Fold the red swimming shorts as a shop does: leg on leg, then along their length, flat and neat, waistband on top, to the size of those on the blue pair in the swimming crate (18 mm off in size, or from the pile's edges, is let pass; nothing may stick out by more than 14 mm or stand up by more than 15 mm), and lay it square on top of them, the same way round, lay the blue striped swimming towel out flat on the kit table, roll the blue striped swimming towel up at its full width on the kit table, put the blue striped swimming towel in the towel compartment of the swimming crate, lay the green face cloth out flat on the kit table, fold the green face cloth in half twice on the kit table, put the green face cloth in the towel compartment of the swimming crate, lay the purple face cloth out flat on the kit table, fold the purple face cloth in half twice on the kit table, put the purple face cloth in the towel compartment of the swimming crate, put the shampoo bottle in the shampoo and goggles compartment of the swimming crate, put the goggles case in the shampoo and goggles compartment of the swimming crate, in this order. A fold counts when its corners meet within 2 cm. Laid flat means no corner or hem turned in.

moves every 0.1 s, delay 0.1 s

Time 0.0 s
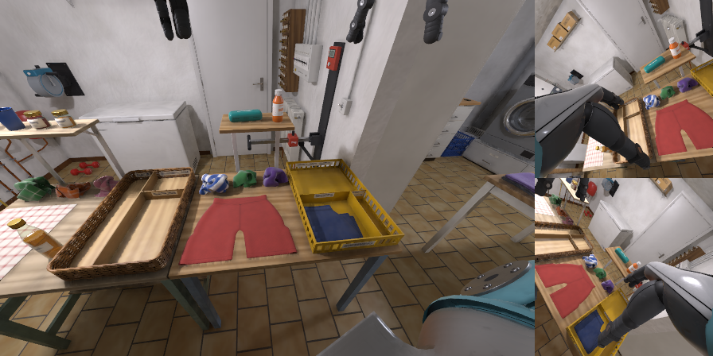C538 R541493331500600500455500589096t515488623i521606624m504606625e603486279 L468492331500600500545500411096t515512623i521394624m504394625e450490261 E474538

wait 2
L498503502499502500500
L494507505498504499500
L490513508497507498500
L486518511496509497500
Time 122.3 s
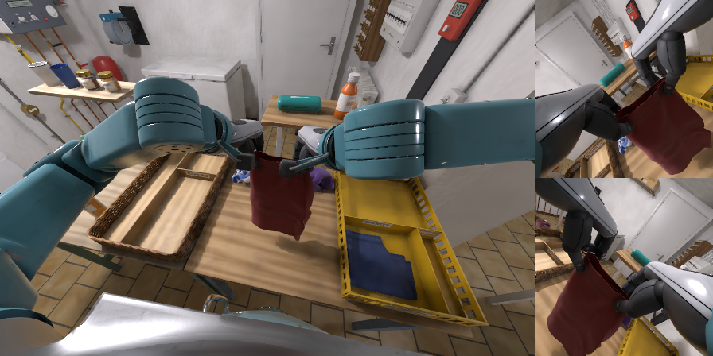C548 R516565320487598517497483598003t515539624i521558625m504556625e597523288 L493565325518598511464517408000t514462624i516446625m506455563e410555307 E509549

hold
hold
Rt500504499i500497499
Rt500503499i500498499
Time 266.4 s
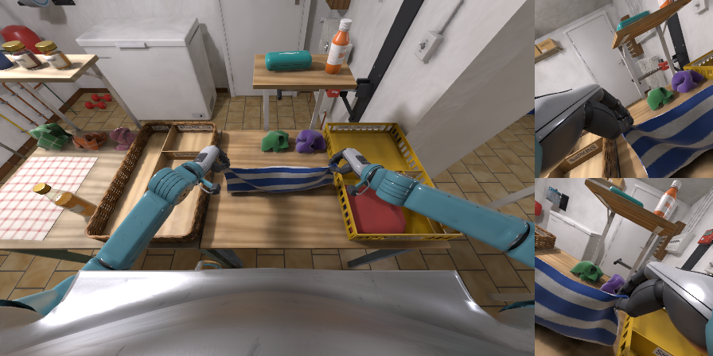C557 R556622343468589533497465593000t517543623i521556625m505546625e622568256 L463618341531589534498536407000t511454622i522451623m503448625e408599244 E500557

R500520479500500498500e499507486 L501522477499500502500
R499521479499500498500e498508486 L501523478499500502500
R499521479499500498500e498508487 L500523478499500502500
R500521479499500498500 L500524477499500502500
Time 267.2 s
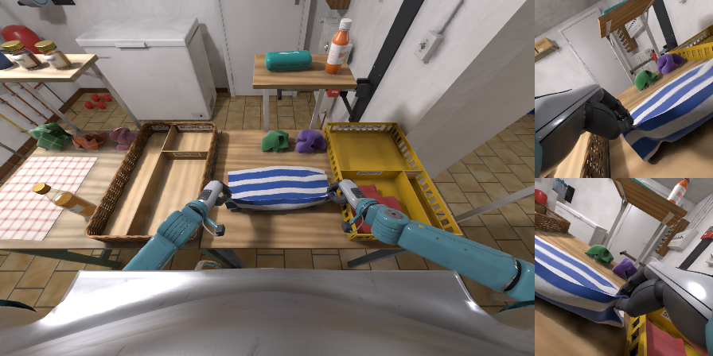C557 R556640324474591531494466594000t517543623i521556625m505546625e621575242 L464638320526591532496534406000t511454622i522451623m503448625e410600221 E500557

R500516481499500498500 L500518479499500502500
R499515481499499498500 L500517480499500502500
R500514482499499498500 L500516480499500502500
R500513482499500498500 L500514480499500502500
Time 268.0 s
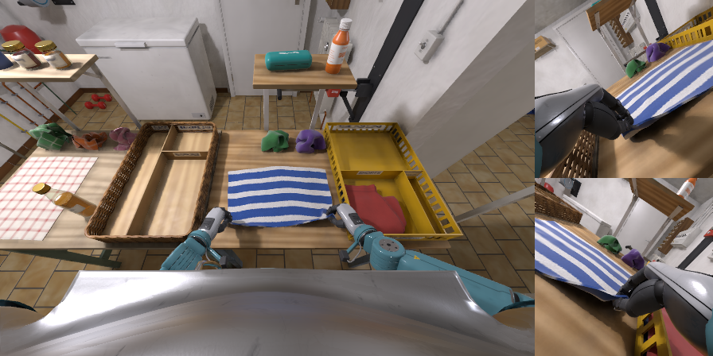C557 R556651309478593529492468595000t517543623i521556625m505546625e619578233 L464650304522593530494532405000t511454622i522451623m503448625e415597207 E500557

R500509484499500498500 L500510484499500501500
R500505490499500499500 L500506489
R499501496
hold
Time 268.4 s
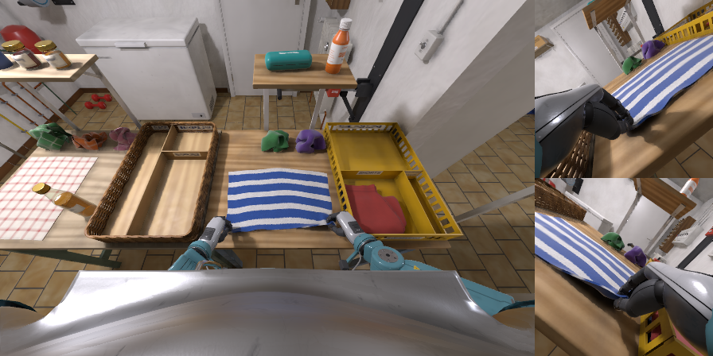C557 R556654304479594528491470595000t517543623i521556625m505546625e618578231 L464653298521594529493531405000t511454622i522451623m503448625e417595201 E500557

hold
R501501500 L498500500
R503501500 L497501500
R503501499
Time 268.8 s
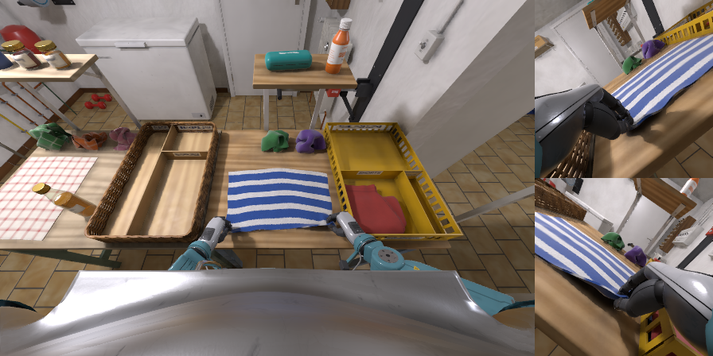C557 R556654304479594528491470595000t517543623i521556625m505546625e618578230 L463654298521594529493531405000t511454622i522451623m503448625e417595201 E500557

R502501499t502527486 L498501499
R501501498t501519491i499485494m500495496 Lt506484493i498509496m502505497
R501501498t499507497i500493497m500503498 L500500498t505497499i499500499m501500499
R500501497t498491501i500504500m500513500 L500500498t504513503i500488502m501490501
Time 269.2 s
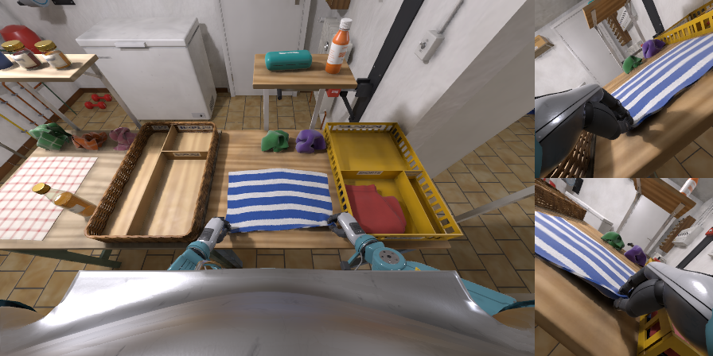C557 R557654303479594528491470595000t517543623i521556625m504547625e619578230 L463654298521594529493531405000t511454622i521451624m504448625e417595201 E500557

R500500497t498495501i500499500m500509500 L500500497t504510503i500492502m500496501
R500500496t497489501i499503500m500514501 L500500496t504517503i500487502m500491501
R500500495t498494501i500502500 L500500496499500501500t501508501i500493501m500497500
R499499493498499499500t500491500i500508500m500510500 L500500495498500501500t500508500i499487500m501492499
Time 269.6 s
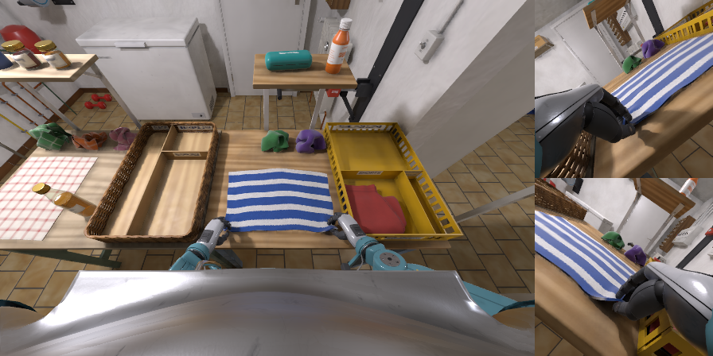C557 R557654301479594528491470595010t515534624i521559625m504560625e619577229 L463654297521594529493530405013t515467625i521440625m504438626e417594200 E500557

R499499490497499498500t500498500i500503500m500501500 L501499492497501502500t500501500i499493500m501497499
R499499487496499498500t500494500i500506500m500504500 L501499490496501502500t500505500i499489500m501493499
R499499485495499498500t500497500i500502500m500501500 L500499489495501502500t500503500
R497498487495499498500t500492500i500508500m500507500 L500498491495501502500t500508500i500488500m501492499
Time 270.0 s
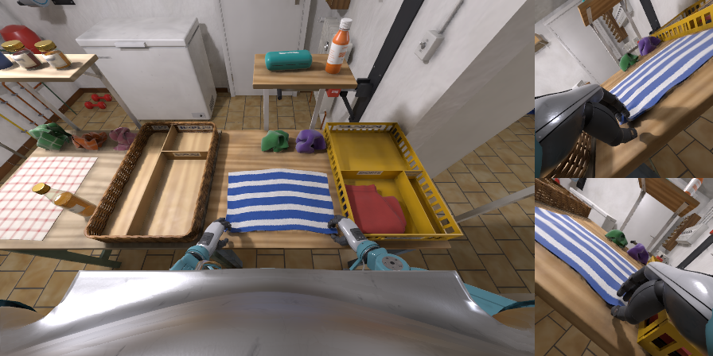C557 R557654297481595523490474596023t515528624i521565625m504566625e620576229 L463654293518595524492526404028t515472625i521430625m504429626e416593199 E500557

R497497490496499497500t500491500i500509500m500508500 L500497493495501502500t500509500i500488499m501492498
R497494496496498497500 L501494498496502502500t500507500i500489499
R496491500496497498500 L501492501496504503500
R495487502496496498500 L501487503496505503500i499497500m500502500e483500517
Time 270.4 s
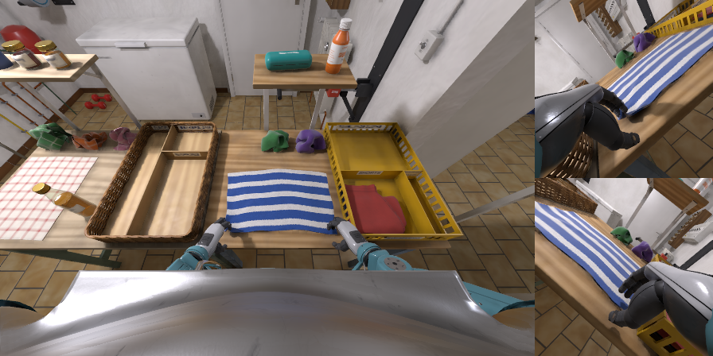C557 R556652293484597517486481597040t515520624i521574625m504574625e622574230 L463652291516597517488519403047t515481625i521419624m505418624e412593200 E500557

R495482504496495497500 L502482505496504502500i499500501m500504501e483500518
R493478505496495497500 L502478507497504502500i499502501m500505501
R493475508496495498500 L502474509497505503500i500503501m500506501
R492471510496495498500 L503471510496505503500i500503500m500505500
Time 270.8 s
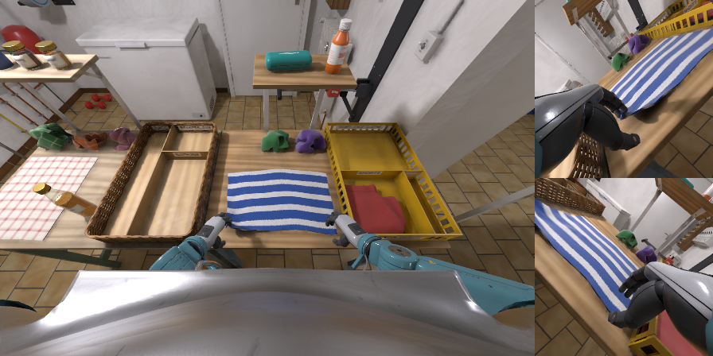C557 R553643295487599510478488597041t515519624i521575625m504575625e625569237 L464643293512599510480513403045t515482625i521420625m504422625e405594209 E500557

R493471512497496498500 L503471511496505502500i500503500m500505500
R495481508498497499500 L502481507i500503500
hold
R500499500500500500500 L500499500
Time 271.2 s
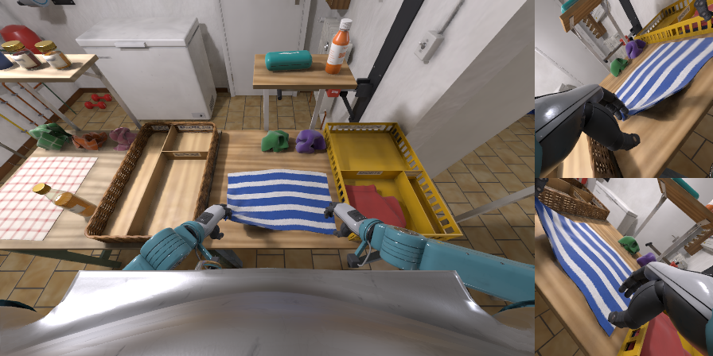C557 R551635298489599506474492596041t515519624i521575625m504575625e626567241 L464635296511599506476509403042t515482625i521424625m504426625e403595216 E500557

Li500501500
hold
hold
Lm501499500
hold
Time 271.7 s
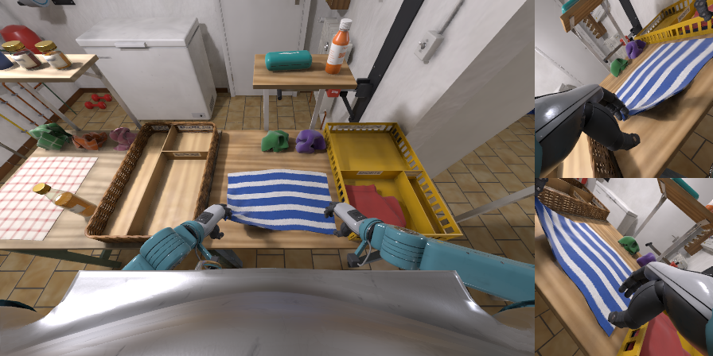C557 R551635298489599506474491596041t515519624i521575625m504575625e626567241 L464635296511599506476509403041t515482625i521425625m504426625e403595216 E500557

L499503498499500501500t500505500i499495500m500493500
L497509493i499494500m500492500
L496513488498500500500m500493500
L495514486498500500500t500507500i499493500m500490500
L494514487498500501500t500505500i499496500
